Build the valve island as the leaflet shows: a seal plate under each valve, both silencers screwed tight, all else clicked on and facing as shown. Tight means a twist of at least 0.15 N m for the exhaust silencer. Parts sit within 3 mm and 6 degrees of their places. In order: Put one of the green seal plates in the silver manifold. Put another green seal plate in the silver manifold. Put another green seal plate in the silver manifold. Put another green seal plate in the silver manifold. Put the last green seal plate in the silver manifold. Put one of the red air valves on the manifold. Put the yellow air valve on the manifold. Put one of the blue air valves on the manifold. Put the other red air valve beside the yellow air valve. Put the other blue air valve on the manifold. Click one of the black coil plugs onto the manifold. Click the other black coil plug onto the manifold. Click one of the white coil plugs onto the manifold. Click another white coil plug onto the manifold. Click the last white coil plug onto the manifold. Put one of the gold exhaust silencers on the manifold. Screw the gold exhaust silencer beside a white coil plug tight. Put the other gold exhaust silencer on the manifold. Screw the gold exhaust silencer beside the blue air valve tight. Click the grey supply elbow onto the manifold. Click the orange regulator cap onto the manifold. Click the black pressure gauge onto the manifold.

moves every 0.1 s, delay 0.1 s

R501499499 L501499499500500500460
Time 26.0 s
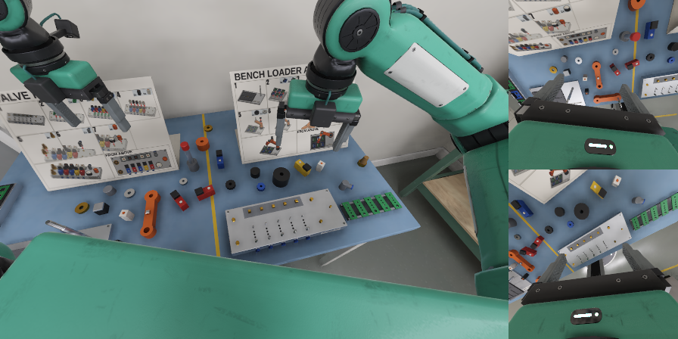C554 R528573322500600500599500487110e611557316 L414569332500600500599500487110e346554284

L505500504500499499460
L512501513500497499460
R501500499 L521501527500495498475
Re501501500 L529501541500493496500e519496537
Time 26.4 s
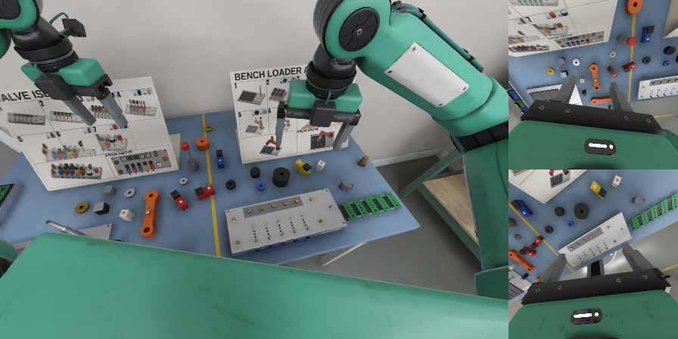C553 R528573322500600500599500487110e611557316 L419569338502600500600498491060e349555291

L534502550500491495500e523488538
L537501553501490495500e528490542
L538501554500490494500
L538502554500490494500
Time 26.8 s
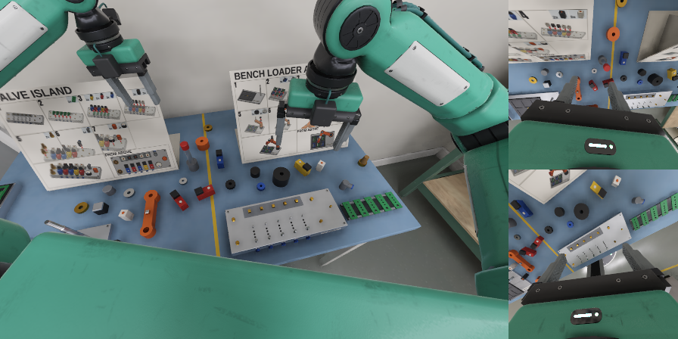C554 R528573321500600500599500487110e611557316 L434570360510600499599490505060e361552308

L538503554500490494500
L538502555500490494500
Re500500500 L538501556500490494500e542498536
L538501555500490495500e544496533
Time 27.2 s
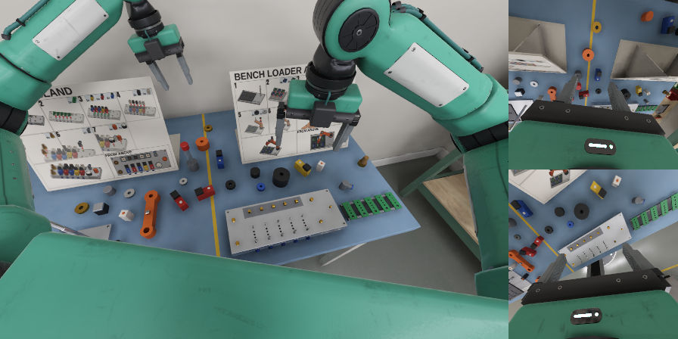C554 R528573321500600500599500487110e611557316 L449572384518598499596482519060e377552324

L535502550500490495500
L529504541499492496500
L520509529500494497500
L511514518501497498500
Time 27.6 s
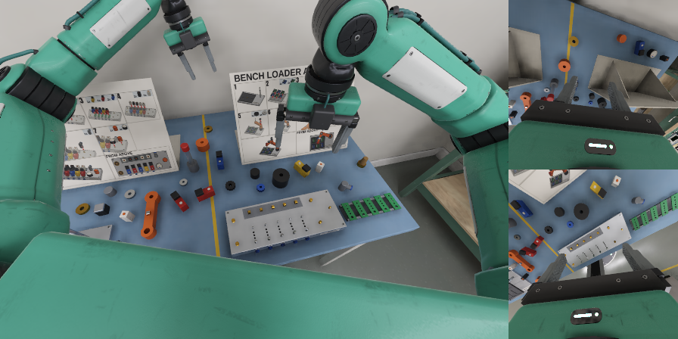C554 R527574321500600500599500487110e611558315 L461575402524597500592477531060e392553334

L505516508
L501512502501499499500
L501506499
hold
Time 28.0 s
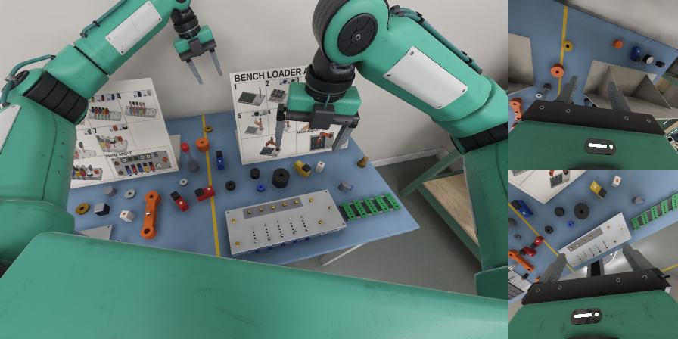C554 R527574321500600500599500487110e611558316 L463581405525597501592476532060e393556335

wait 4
L500498498
hold
L501498498
hold
hold
R509506497500498500460e512499493
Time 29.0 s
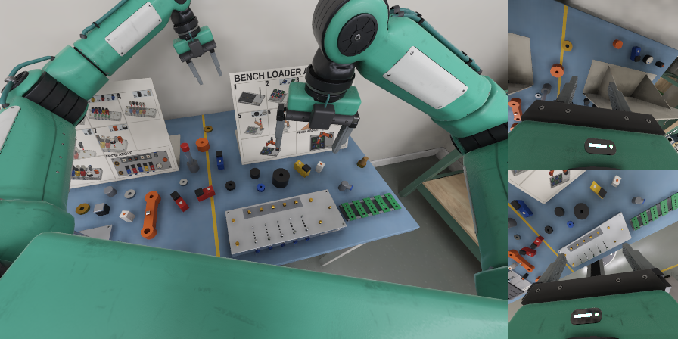C554 R527574321500600500599500487110e611558316 L463580404525597501592476532060e393556335

R519514495500496500460e528493483
R532525493500494500460e545488470
R542534491500493500460e554482458
R548541490500491501471e555495451
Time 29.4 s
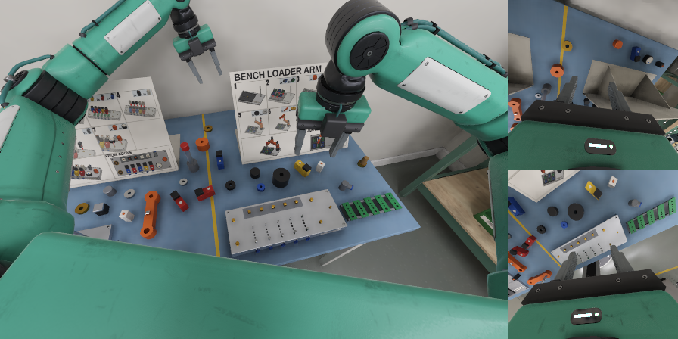C554 R537582319501600500600499493048e628552304 L463580404525597501592476532060e393556335

R549542491500490501500
R549543491500490500500
R549544490500491500500
R549543490500491500500
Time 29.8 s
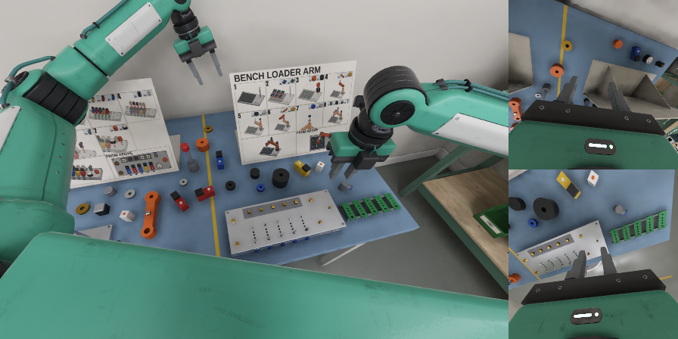C554 R558601316500600500600500508029e646560282 L463581405525597501592476532060e393556335

R547541490501491500500e526512446
R541536492501492500500e519511453
R533531494500493499500
R521527496500495499500
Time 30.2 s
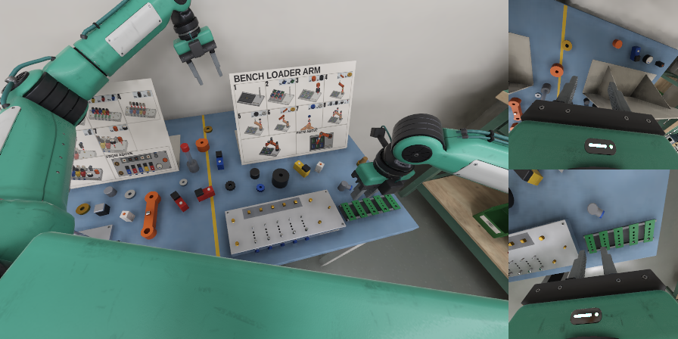C554 R577618313499600500598501520029e656566261 L463581405525597501592476532060e393556335

R511522498
R504516499
R500509500
R499504499
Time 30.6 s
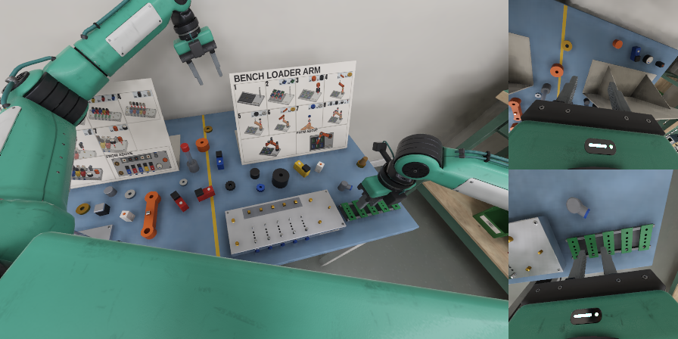C554 R581627312500600500597500523029e657568258 L463581405525597501592476532060e393556335

hold
hold
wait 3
R499498499
hold
